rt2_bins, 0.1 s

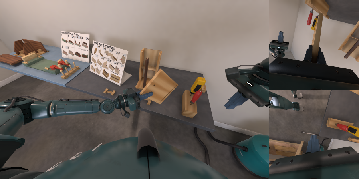R 339 -313 308, 0 0 -100, 98 18 0, 0. L 438 -32 238, 48 -88 1, 87 47 -14, 15. Base. Head 6 46. Camera 110 8 592, 69 7 -72, 10 -100 0

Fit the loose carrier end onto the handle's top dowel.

0 128 128 128 128 128 128 255 128 129 132 134 116 127 255 128 128 128 128 128
